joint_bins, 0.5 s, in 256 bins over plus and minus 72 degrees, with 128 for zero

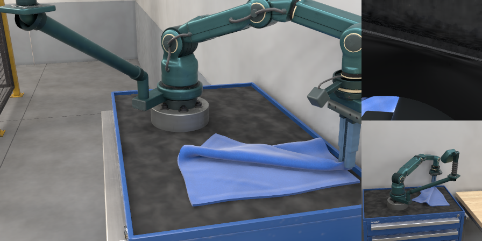R joints 5 62 41 6 73 -60, 414 -50 34, 6 10 -99, 81 -59 -1, 4. Camera 505 -760 391, -51 77 -39, 83 55 0

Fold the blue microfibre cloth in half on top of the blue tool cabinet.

128 129 126 128 129 128 64
